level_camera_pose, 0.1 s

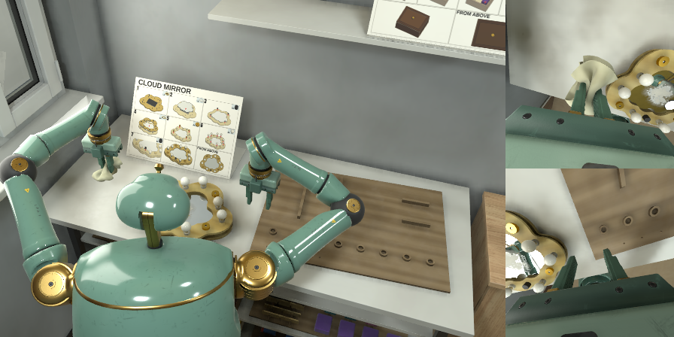R 41 1021 1045, 0 100 0, 94 0 -35, 50. L -454 1023 1195, 0 100 0, 98 0 -18, 14. Base. Camera 1163, 1 65 76, 100 -2 0
R510755511500600500594500465050 L387756549500600500598500482014 B500500500

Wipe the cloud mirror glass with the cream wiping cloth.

L388756548500600500598500481010
